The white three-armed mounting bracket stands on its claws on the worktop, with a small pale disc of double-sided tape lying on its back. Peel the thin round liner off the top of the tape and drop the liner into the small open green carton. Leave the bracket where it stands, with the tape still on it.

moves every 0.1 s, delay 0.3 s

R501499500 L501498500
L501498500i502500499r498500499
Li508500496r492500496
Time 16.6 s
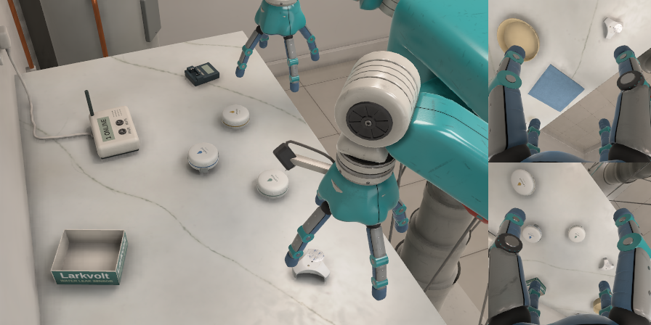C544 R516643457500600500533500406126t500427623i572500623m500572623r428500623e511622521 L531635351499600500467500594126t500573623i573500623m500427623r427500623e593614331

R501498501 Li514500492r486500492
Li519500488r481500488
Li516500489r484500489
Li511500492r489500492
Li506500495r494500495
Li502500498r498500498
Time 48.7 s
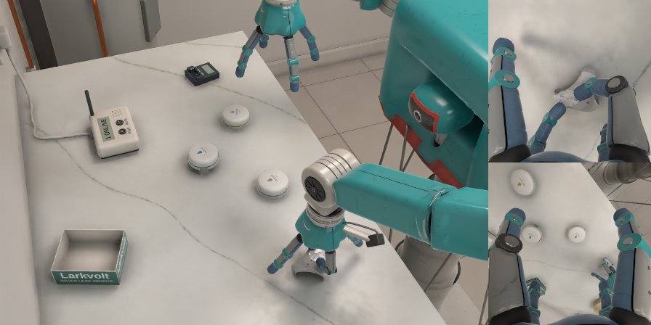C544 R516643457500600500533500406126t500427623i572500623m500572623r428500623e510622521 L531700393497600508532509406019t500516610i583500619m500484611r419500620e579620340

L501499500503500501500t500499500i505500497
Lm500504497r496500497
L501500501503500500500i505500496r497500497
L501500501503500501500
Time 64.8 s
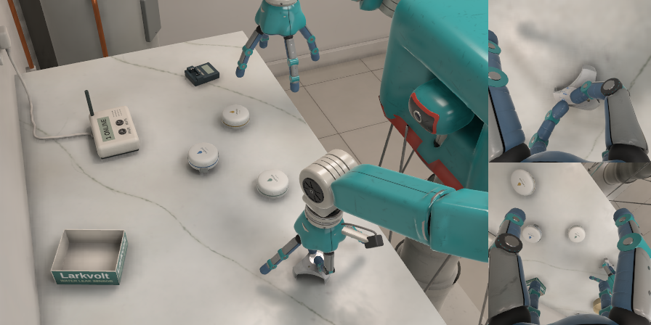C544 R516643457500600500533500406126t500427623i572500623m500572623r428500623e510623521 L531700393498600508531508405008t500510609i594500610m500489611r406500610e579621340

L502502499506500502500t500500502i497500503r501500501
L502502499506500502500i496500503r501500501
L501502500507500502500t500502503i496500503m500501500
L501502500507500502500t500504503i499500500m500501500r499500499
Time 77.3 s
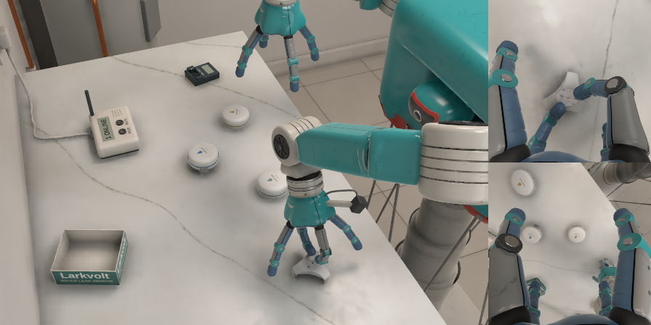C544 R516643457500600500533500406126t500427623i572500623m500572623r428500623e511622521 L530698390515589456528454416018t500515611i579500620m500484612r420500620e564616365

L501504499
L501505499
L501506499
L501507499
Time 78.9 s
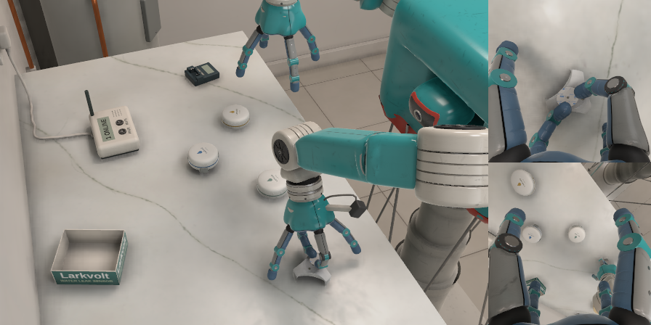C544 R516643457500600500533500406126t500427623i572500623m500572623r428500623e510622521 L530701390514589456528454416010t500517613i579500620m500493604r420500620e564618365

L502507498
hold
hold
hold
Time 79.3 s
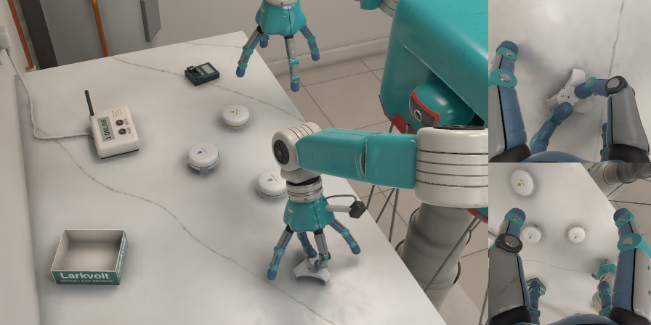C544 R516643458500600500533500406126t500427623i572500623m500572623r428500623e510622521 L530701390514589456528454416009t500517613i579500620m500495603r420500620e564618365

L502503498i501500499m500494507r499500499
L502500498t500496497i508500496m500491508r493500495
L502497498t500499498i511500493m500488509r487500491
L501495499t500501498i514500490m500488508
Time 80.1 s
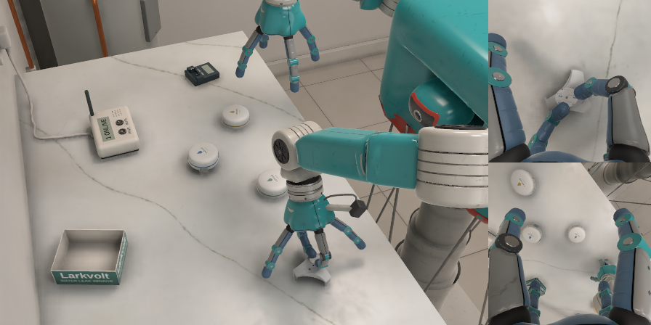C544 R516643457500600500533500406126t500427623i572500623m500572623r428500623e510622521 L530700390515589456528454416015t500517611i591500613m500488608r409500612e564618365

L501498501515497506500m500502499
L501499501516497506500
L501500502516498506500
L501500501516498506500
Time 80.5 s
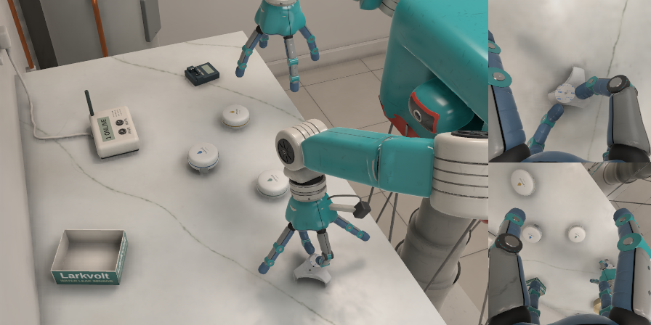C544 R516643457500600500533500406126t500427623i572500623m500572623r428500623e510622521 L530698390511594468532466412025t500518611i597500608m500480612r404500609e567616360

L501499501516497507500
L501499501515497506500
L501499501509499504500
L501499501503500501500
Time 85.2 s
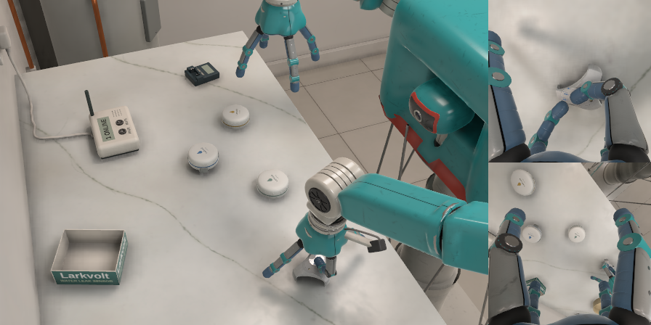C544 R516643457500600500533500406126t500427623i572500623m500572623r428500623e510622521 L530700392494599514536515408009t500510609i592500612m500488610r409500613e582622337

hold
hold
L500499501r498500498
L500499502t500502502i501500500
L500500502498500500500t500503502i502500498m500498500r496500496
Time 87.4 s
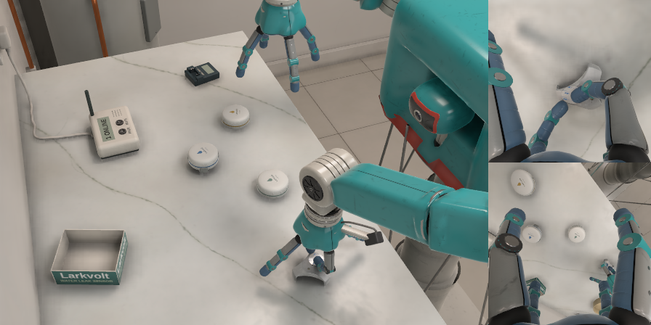C544 R516643457500600500533500406126t500427623i572500623m500572623r428500623e510622521 L530700393497600506537507407009t500511610i596500609m500488611r405500609e579621340

Li498500502
L502500499r501500501
hold
L502500499i499500501
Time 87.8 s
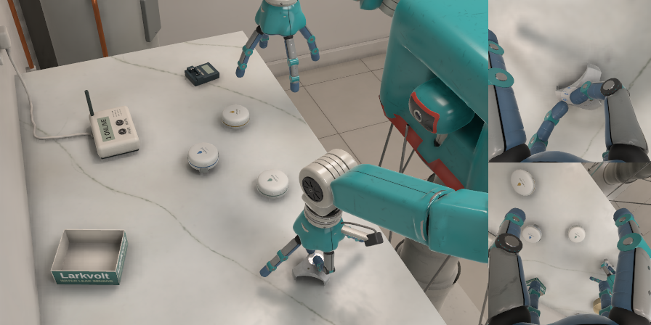C544 R516643457500600500533500406126t500427623i572500623m500572623r428500623e510622521 L530701393497600506537507407009t500510609i594500610m500488611r407500611e579621340

hold
hold
hold
hold
hold
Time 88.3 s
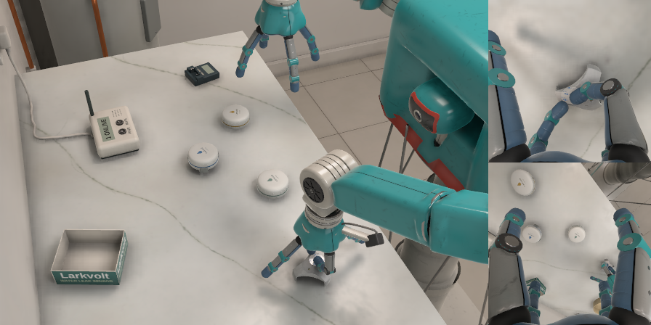C544 R516643457500600500533500406126t500427623i572500623m500572623r428500623e510622521 L530701392497600506537507407008t500510609i593500611m500488611r407500612e579621340

hold
L501500500501500500500
hold
L501500499502500500500
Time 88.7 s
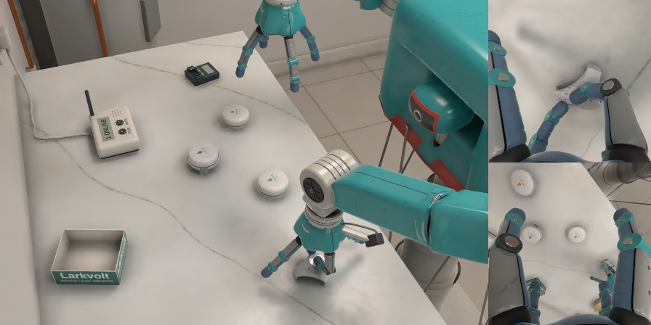C544 R516643457500600500533500406126t500427623i572500623m500572623r428500623e510622521 L530701392497600506537507407008t500510609i593500612m500488611r407500612e579621340

L501500499502500501500
L501500500502500501500
hold
L501500500502500500500
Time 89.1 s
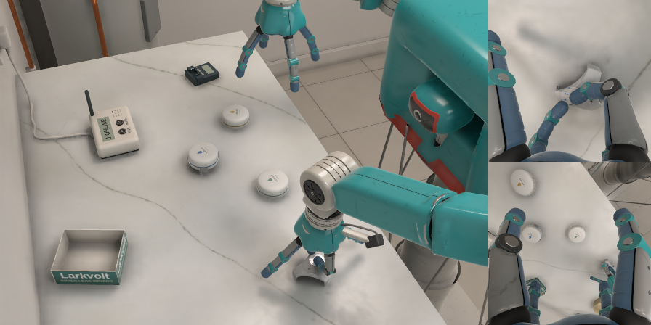C544 R516643457500600500533500406126t500427623i572500623m500572623r428500623e510622521 L530701392497600508537509407008t500509609i593500612m500488611r407500612e580621339

L501500500502500501500
L501500500502500501500
hold
L501500500502500501500
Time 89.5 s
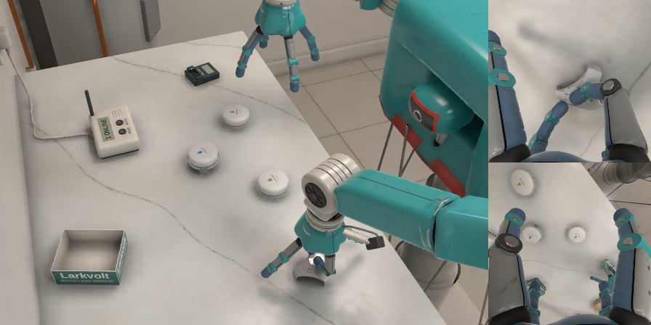C544 R516643457500600500533500406126t500427623i572500623m500572623r428500623e510622521 L530701392496599510536511408008t500509609i593500612m500488611r407500612e580622338

hold
hold
hold
L501500500501500500500
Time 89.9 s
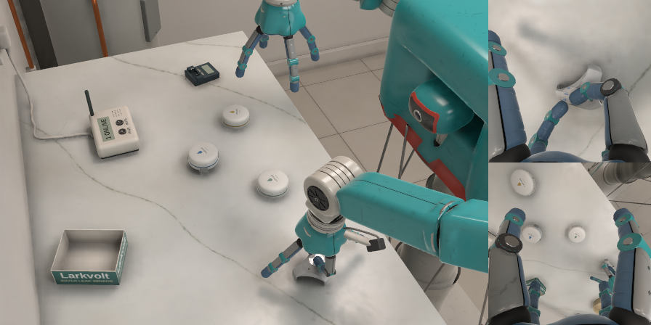C544 R516643457500600500533500406126t500427623i572500623m500572623r428500623e510622521 L530701392495599513536514408008t500509608i593500612m500488611r407500612e581622337

hold
hold
L501500500501500500500
hold
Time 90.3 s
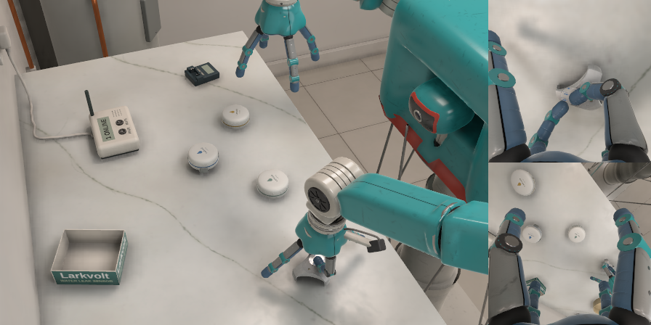C544 R516643457500600500533500406126t500427623i572500623m500572623r428500623e510622521 L530701392495599514536515408007t500509608i593500612m500489611r407500612e582623337

L501499500501500501500
hold
hold
Lt500501502m500503499
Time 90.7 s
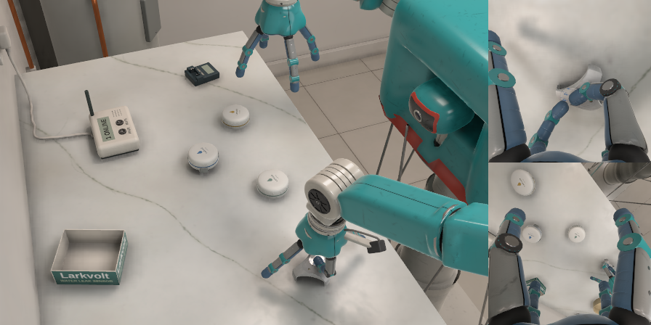C544 R516643457500600500533500406126t500427623i572500623m500572623r428500623e510622521 L530701392494599514536515408007t500509608i593500612m500489611r407500612e582623337

Lt500499500i498500501m500506496r502500501
Li496500503r504500503
L501500499i495500504m500506496r506500504
Li494500504r505500504
Lr506500504
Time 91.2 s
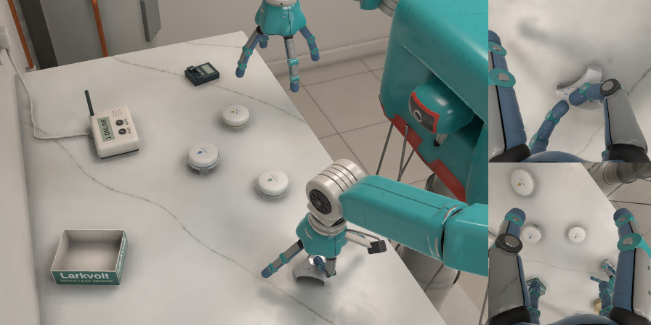C544 R516643457500600500533500406126t500427623i572500623m500572623r428500623e510622521 L530701392494599515536516408006t500508608i592500612m500490611r408500612e582623336

Lt500500502i496500503r506500504
Li495500503r504500502
Li495500503m500504498r504500502
Lt500500501i498500501r504500502
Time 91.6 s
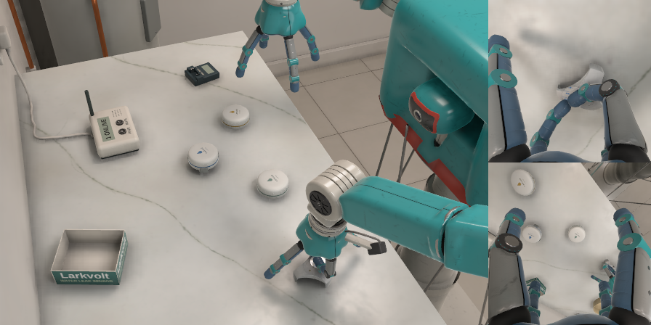C544 R516643457500600500533500406126t500427623i572500623m500572623r428500623e510622521 L530701392494599515536516408001t500507607i586500617m500492609r413500616e583623336

L501499500i498500501r504500502
Lt500500501i498500501m500504498r504500502
hold
Li498500501r503500501
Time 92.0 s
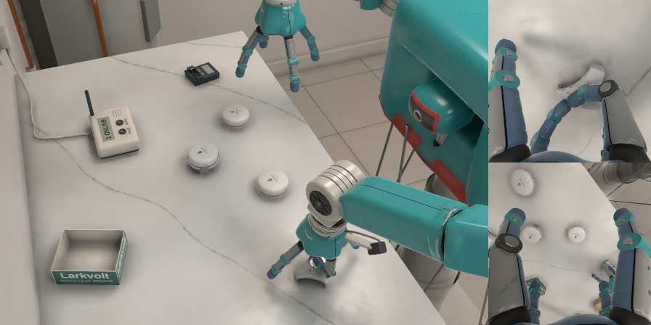C544 R516643457500600500533500406126t500427623i572500623m500572623r428500623e510622521 L530701392494599515536516408000t500506607i581500619m500493609r418500619e583623336

L501499500
hold
hold
Lt500499501i498500501m500504498r501500500
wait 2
Lm500503498r498500500
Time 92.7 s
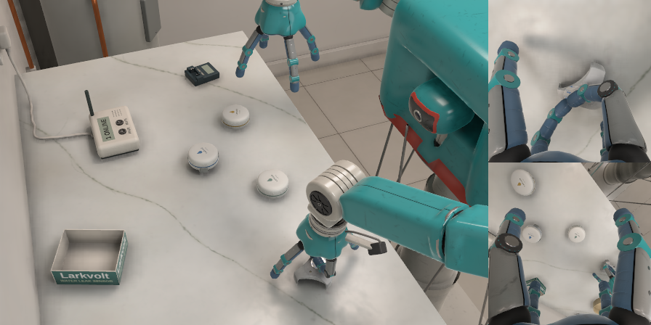C544 R516643457500600500533500406126t500427623i572500623m500572623r428500623e510622521 L530701392494599515536516408000t500506608i579500621m500494609r424500622e583623336

Lt500501502i502500499m500501499r495500498
Li505500497r493500497
L501499500499500499500t500502502i507500496m500499500r492500496
L501499501496500498500i508500495r491500495
L500498501492500497500i508500495r492500495
L500498501489500496500t500502502i507500495r493500495
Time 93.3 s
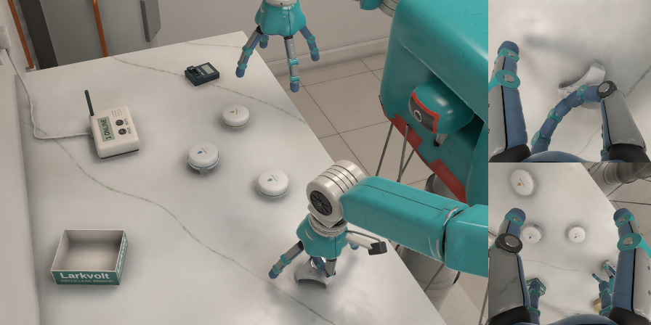C544 R516643457500600500533500406126t500427623i572500623m500572623r428500623e510622521 L530701392494599515536516408000t500505608i580500620m500494610r420500620e583623336

L500497501489500495500i506500496m500500501r494500496
L501497501490500496500t500503502i508500493m500499501r492500493
L501497500491500497500t500505502m500497501
L502497498t500504501
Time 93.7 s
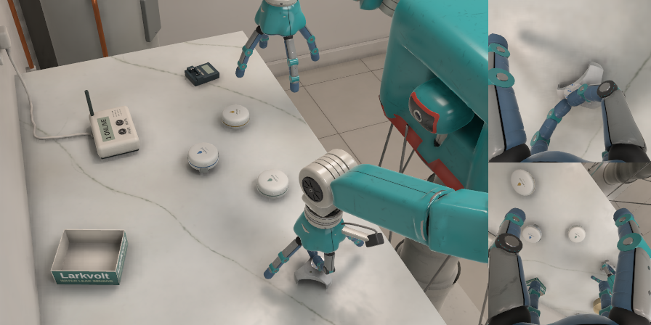C544 R516643457500600500533500406126t500427623i572500623m500572623r428500623e510622521 L530701392499600502536503407000t500506609i589500615m500493610r411500614e579621340

L502498496t500504500i503500498m500495500r498500498
L502499495t500502500r498500498
R501499500 L502499497t500503500m500495500r498500498
L501498498r498500498
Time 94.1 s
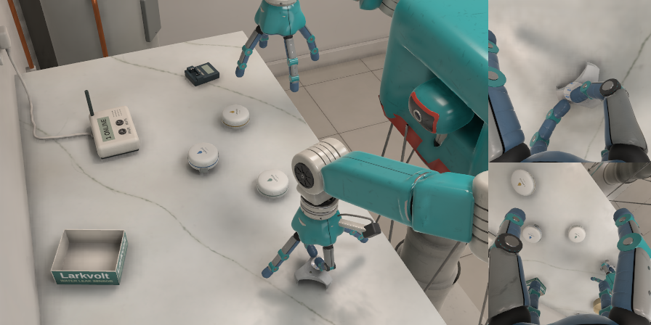C544 R516643457500600500533500406126t500427623i572500623m500572623r428500623e511622521 L531700391503600492536492407007t500511611i595500609m500491611r407500611e575619346

L501497497t500504500m500496500r498500498
L501498497r498500498
L502498497t500504500m500496500r498500498
hold
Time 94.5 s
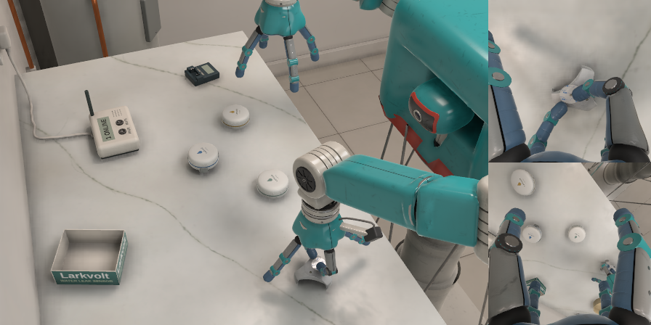C544 R516643457500600500533500406126t500427623i572500623m500572623r428500623e510622521 L531700389502600493536492407014t500514611i597500608m500486611r408500613e576619344

L501498498
Lr496500497
hold
hold
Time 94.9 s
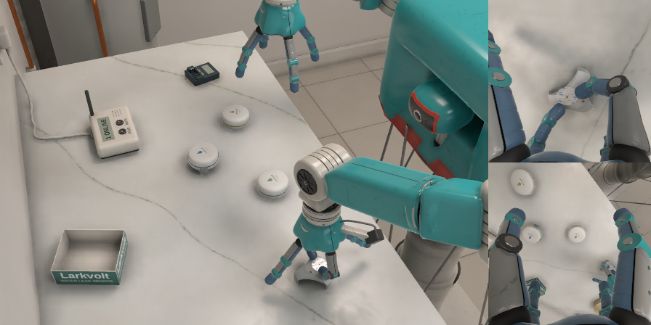C544 R516643457500600500533500406126t500427623i572500623m500572623r428500623e510622521 L531700388502600493536492407022t500518611i596500608m500482611r410500614e577619344

Lr497500497
Lr497500497
Lr497500497
Lr498500498
hold
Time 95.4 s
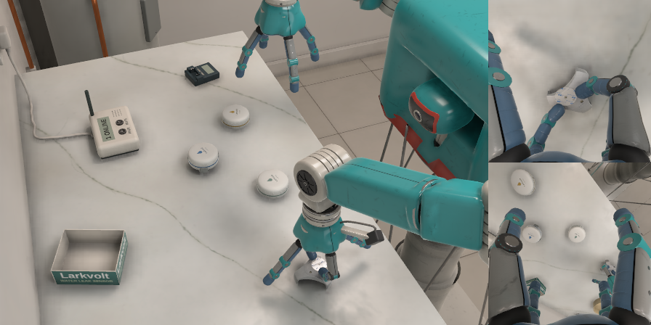C544 R516643457500600500533500406126t500427623i572500623m500572623r428500623e510622521 L531700388503600493536492407023t500518611i596500608m500482611r407500611e577619343

L502498500501500500500
L502498500503500501500r498500498
L502498500504500502500r498500498
L502499500504500502500r498500498
L503499500504499502500
L503499500504500502500
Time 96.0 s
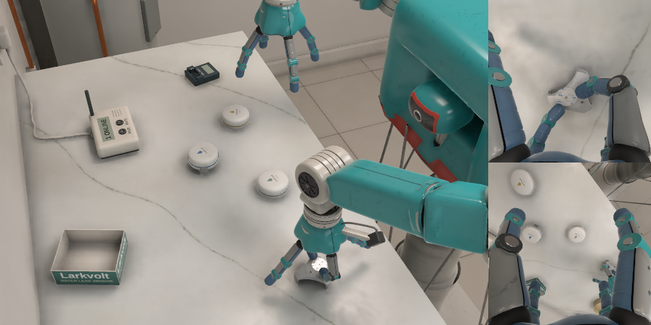C544 R516643457500600500533500406126t500427623i572500623m500572623r428500623e510622521 L531700388502600495536495407023t500518611i596500608m500482611r409500613e578619342

L501498501503500501500r496500497
hold
hold
Lt500496500m500504500r495500496
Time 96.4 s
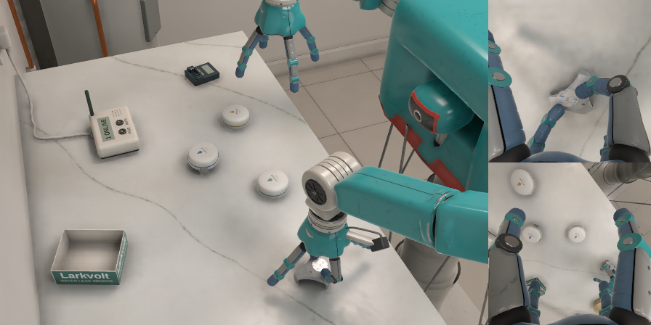C544 R516643457500600500533500406126t500427623i572500623m500572623r428500623e510622521 L532700388499600501537501407023t500518611i596500608m500482611r410500614e580620339

Lt500498499i499500501m500503499r497500497
Lt500498499i497500502r500500499
L501499500t500498498i496500503m500504498r502500502
Li496500503
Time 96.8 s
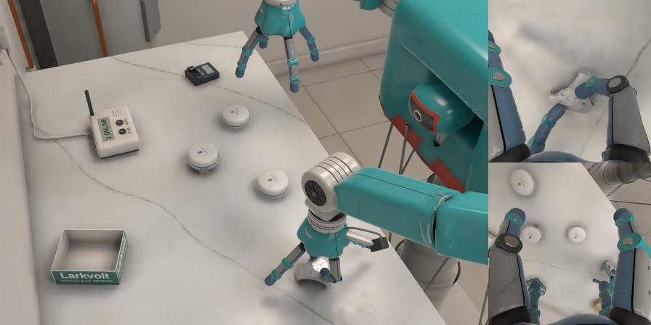C544 R516643457500600500533500406126t500427623i572500623m500572623r428500623e510622521 L532700388499600502537502407022t500518611i596500608m500482611r406500611e580620339

Li495500504r501500500
hold
Li495500503r501500500
Li496500502r504500503
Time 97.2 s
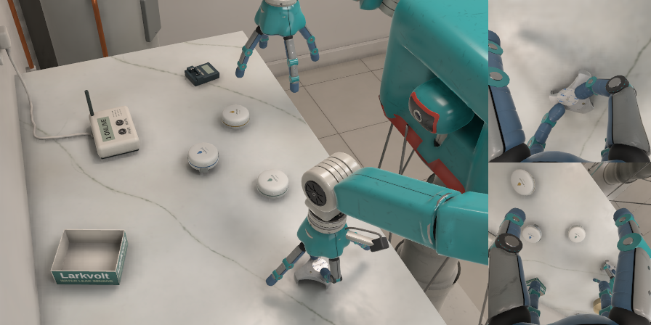C544 R516643457500600500533500406126t500427623i572500623m500572623r428500623e510622521 L532700388499600502537502407022t500517611i592500612m500483611r408500613e580620339

hold
hold
hold
hold
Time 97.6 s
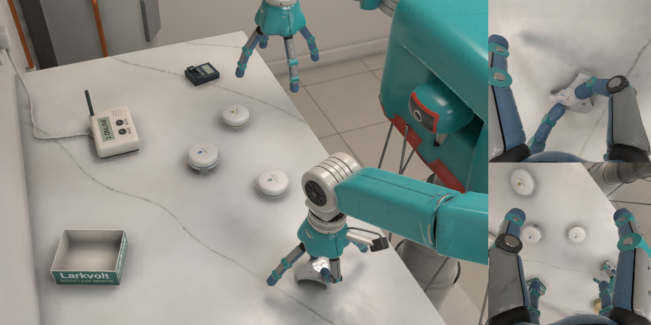C544 R516643457500600500533500406126t500427623i572500623m500572623r428500623e510622521 L532700388499600502537502407022t500517611i586500615m500483611r411500614e580620339

hold
L501499500
hold
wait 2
L501499500501500501500t500498499i501500500
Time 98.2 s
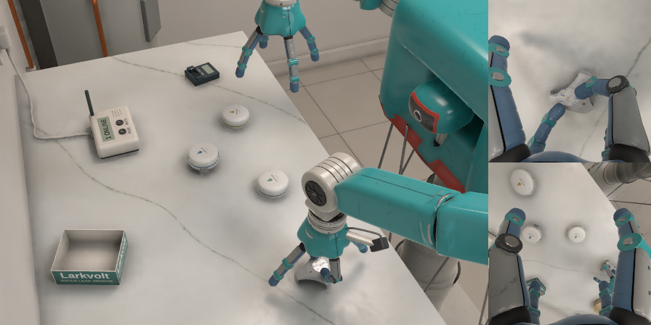C544 R516643457500600500533500406126t500427623i572500623m500572623r428500623e510622521 L532700388499600502537502407022t500517611i586500616m500483611r414500616e580620339

Lr499500499
L501499500502500501500t500498500i501500500m500503498
Li501500499r498500499
Li501500499r498500499
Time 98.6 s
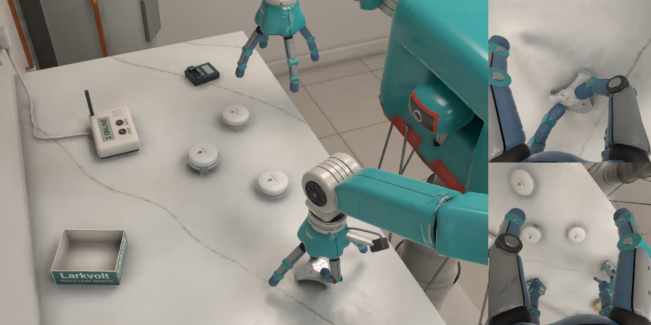C544 R516643457500600500533500406126t500427623i572500623m500572623r428500623e510622521 L532700388499600502537503407022t500517611i586500615m500482611r414500616e581620339

L501499501502500500500
L501499501502500501500t500499500i502500499r498500498
L501499500
Lr499500499
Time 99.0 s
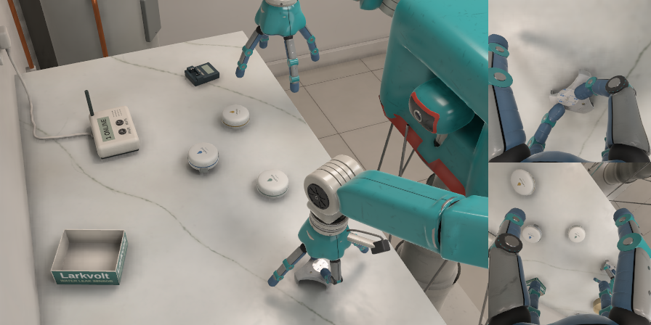C544 R516643457500600500533500406126t500427623i572500623m500572623r428500623e510622521 L532700388498600504537504407022t500517611i588500615m500482611r411500615e581621338

hold
hold
hold
L501499500501500500500
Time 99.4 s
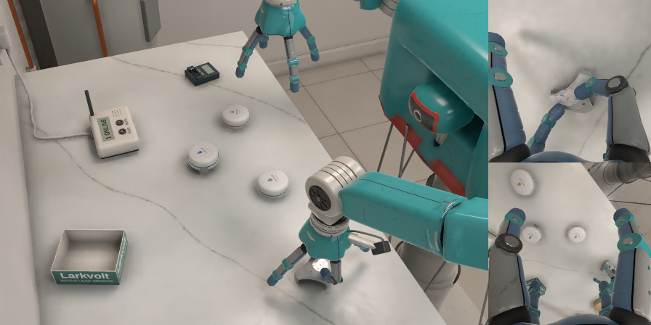C544 R516643457500600500533500406126t500427623i572500623m500572623r428500623e510622521 L532700388497600506537506407022t500517611i590500614m500482611r410500613e582621337

L501499500502500500500
L501499500502500501500
L501498500502500501500
L501498500502500501500
L501499500502500501500
